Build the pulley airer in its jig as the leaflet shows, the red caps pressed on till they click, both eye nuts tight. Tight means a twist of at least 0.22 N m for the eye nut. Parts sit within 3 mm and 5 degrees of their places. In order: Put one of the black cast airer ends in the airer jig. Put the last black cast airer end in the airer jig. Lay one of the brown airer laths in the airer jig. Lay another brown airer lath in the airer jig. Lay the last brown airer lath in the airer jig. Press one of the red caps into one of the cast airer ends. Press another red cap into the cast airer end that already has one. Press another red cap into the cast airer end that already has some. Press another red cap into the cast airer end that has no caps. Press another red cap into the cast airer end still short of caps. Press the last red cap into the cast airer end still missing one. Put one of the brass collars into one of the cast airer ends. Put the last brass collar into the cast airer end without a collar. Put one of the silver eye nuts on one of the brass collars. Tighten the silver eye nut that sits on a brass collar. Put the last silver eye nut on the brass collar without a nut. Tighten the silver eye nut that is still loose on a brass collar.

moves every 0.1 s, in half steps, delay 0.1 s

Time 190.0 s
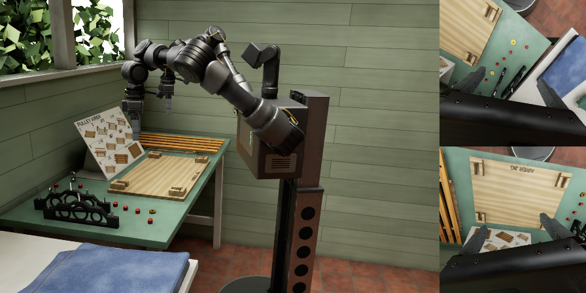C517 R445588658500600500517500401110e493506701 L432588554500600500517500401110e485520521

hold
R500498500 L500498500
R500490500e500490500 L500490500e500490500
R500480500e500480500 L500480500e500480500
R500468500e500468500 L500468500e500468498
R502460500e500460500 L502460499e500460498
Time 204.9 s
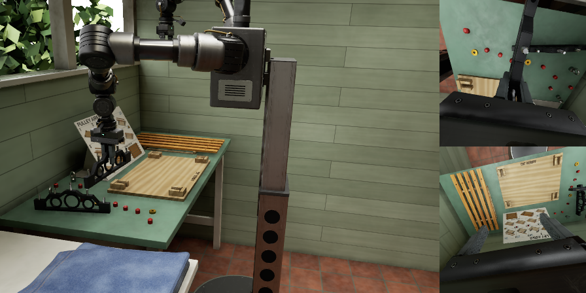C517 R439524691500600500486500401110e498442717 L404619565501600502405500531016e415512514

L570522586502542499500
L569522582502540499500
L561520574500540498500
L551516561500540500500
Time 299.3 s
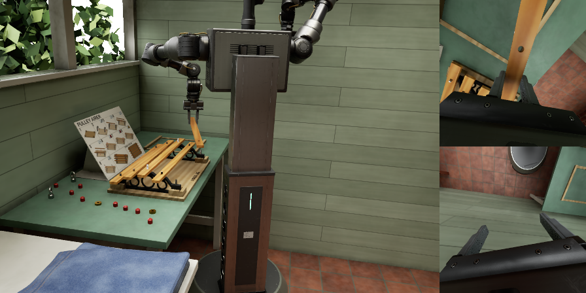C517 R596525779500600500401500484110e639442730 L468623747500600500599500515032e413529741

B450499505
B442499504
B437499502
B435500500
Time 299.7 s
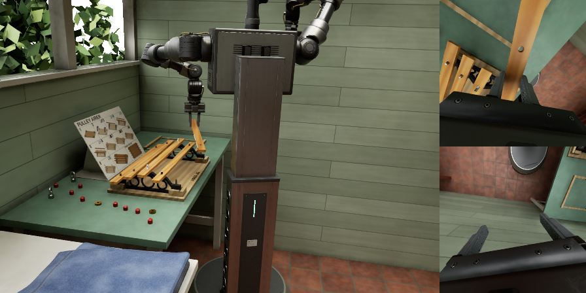C517 R599524759500600500401500483110e642442711 L471623727500600500599500515032e416529722

B435499500
B439499500
B448499499
B458500497
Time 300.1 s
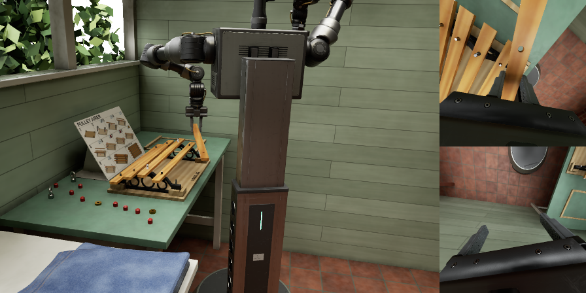C517 R603524733500600500401500483110e646442685 L475623700500600501599500515032e420529696

B468500498
B483500500
hold
hold
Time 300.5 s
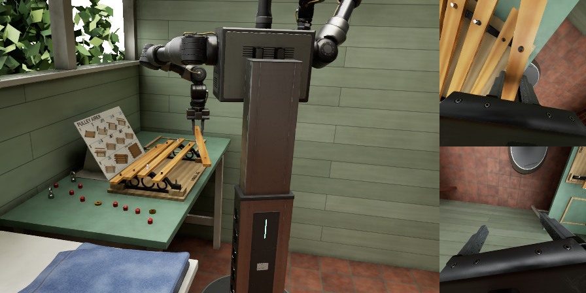C517 R606524718500600501401500483110e649442671 L478622686500600501599500515032e423529683

hold
hold
hold
hold
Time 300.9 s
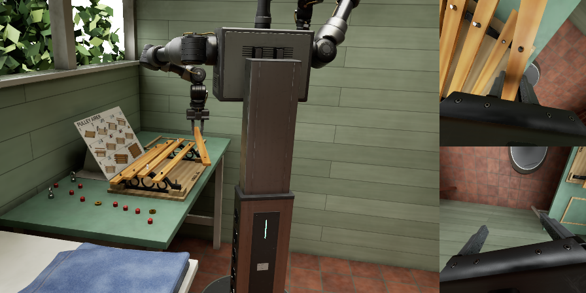C517 R605525721500600500401500483110e648442672 L477623688500600500599500515032e423529683

hold
hold
hold
L503518497498510500500
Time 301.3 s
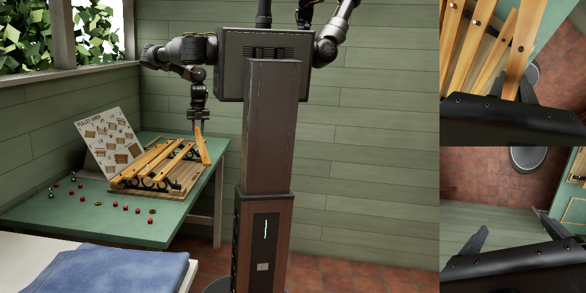C517 R606524719500600500401500483110e649442671 L478623687500600501599500515032e423529683

L505536487500520500500
L507562479500534500500
L505576479500542500500
L502578484498540500500
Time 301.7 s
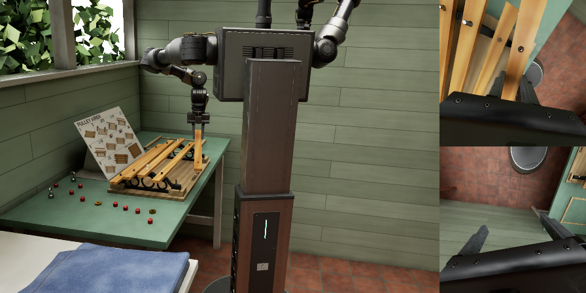C517 R606524719500600500401500483110e649442672 L479629685500600501600500503032e424534683

L500564492498530500500
L499542496498518500500
L501522496
L502510499
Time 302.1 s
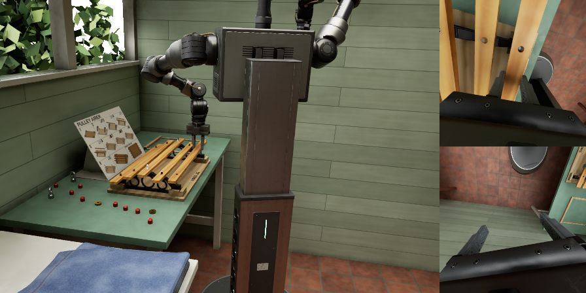C517 R606524720500600500401500483110e649442672 L479642683500600500598500481032e425543681

L502504499
L500504500
hold
hold
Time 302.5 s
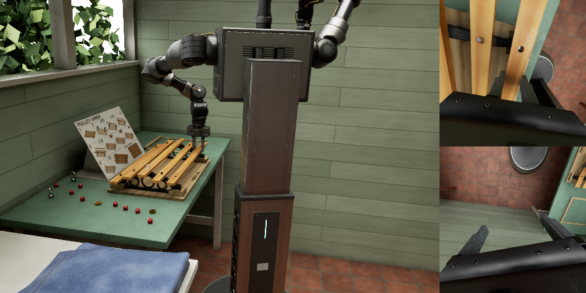C517 R606524719500600500401500483110e649442672 L479643683500600500598500480032e425544680

hold
hold
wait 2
L500500498
hold
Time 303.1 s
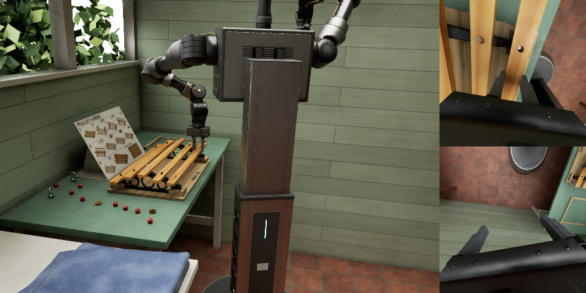C517 R606524719500600500401500483110e648442672 L479644683500600500598500480032e425544680

L499498498
hold
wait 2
L500500500
L500504500
